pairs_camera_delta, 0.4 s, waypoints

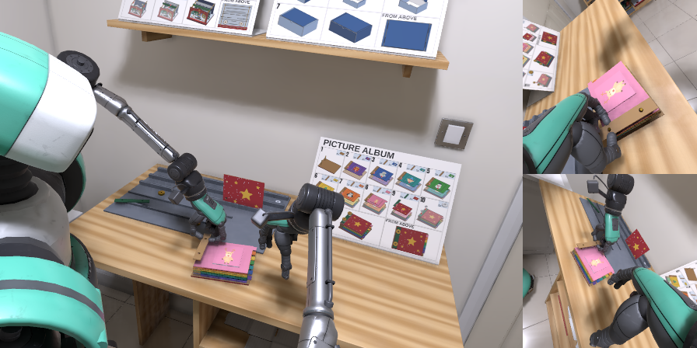R 30 179 782, -8 90 44, -39 -43 81, 86, tips 16 -4 124, 24 97 126, 6 97 125, -10 41 66, -21 39 60. L -155 184 1002, -27 85 45, -96 -29 -4, 6, tips 18 -32 106, 18 -61 109, 6 -45 63, -10 -43 56, -22 -42 51. Base. Camera 679, 8 -89 -45

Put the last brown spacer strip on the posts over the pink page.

R: position x=+0 y=+0 z=+0 grip=-1 thumb thumb_x=+0 thumb_y=+0 thumb_z=+0 index index_x=+0 index_y=+0 index_z=+0 middle middle_x=+0 middle_y=+0 middle_z=+0 ring ring_x=+0 ring_y=+0 ring_z=+0 little little_x=+1 little_y=+0 little_z=+0 | L: position x=-1 y=+7 z=+4 grip=-6 thumb thumb_x=+1 thumb_y=-9 thumb_z=-6 index index_x=+1 index_y=+9 index_z=-3 middle middle_x=+0 middle_y=+0 middle_z=+0 ring ring_x=+0 ring_y=+0 ring_z=+0 little little_x=+0 little_y=+0 little_z=+0 | base forward=+0 left=+0 turn_left=+0.0
